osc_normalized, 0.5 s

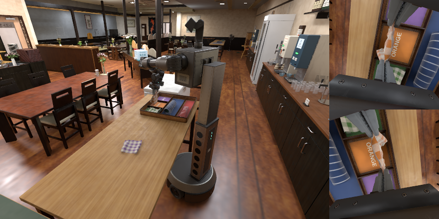R 615 -85 169, 11 18 -98, 90 39 17, 3. L 571 11 169, 20 -4 -98, -90 -40 -17, 3. Base. Camera -712 1170 841, 62 -64 -45, -72 -69 0

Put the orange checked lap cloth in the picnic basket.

[0.132, 0.053, -0.076, 0.018, -0.051, 0.002, 0.92, 0.133, 0.061, -0.071, 0.013, -0.059, 0.001, 0.89, 0.000, 0.000, 0.000]
